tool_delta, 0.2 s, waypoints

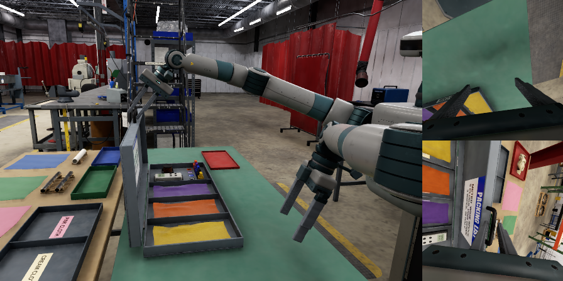R -292 163 1065, -60 79 -12, -78 -61 -15, 27. L 228 397 686, -37 93 0, -2 -1 -100, 128. Base. Camera 537, 0 24 97, 100 -2 0

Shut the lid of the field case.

R500500500500500500497 L500500500500500500499 B500500500
